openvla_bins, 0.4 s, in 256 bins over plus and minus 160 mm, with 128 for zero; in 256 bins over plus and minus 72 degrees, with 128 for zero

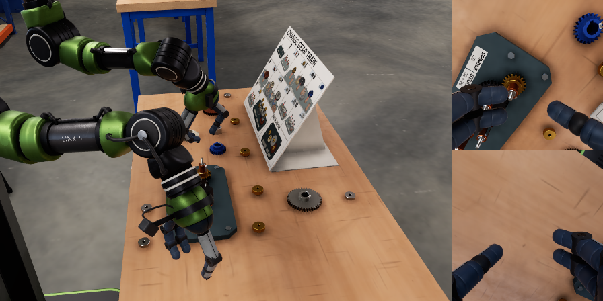R -56 187 770, 2 84 54, -67 -39 63, 52, tips 0 -35 145, 12 34 147, -12 34 147. L -57 -33 1142, 2 85 53, 82 -31 48, 36, tips 0 27 130, 12 -26 131, -12 -26 130. Base. Camera 698, -2 -85 -53

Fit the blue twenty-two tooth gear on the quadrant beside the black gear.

128 128 128 128 128 128 107 128 128 128 128 128 128 128 128 128 136 113 157 128 108 115 73 128 128 128 128 128 128 128 128 128 128 128 128
